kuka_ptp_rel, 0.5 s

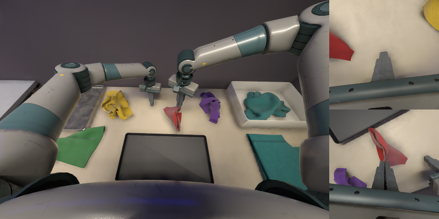R joints 101 23 -115 113 -88 67 121, 522 -68 159, 0 0 -100, 55 84 0, 3. L joints 76 20 -99 75 89 -79 -132, 627 107 14, -18 0 -98, 12 99 -2, 0. Torso joints 765. Base. Camera 128 2 679, 56 2 -83, 3 -100 0

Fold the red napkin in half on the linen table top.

R: PTP_REL {A1 0.10, A2 3.87, A3 -1.02, A4 2.24, A5 -1.33, A6 -0.27, A7 18.51}
R: GRIP(1.4)
